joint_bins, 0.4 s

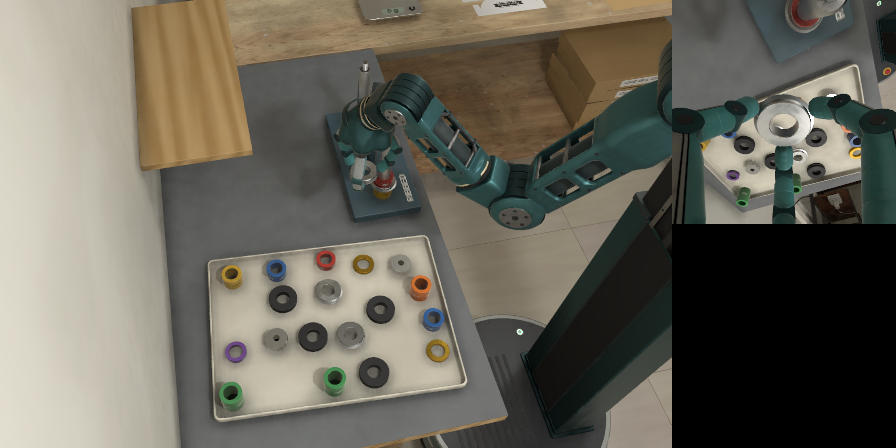R joints 29 20 113 -17 -96 -162, 441 -235 209, 0 -1 -100, -58 82 -1, 51, tips 0 -34 152, 29 17 152, -29 17 152. Torso joints 836. Base. Camera 645 484 1124, -12 -55 -83, -98 19 2

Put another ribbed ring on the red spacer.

163 141 141 120 102 131 62 128 128 128 128 128 128 128 128 128 128 128 128 128
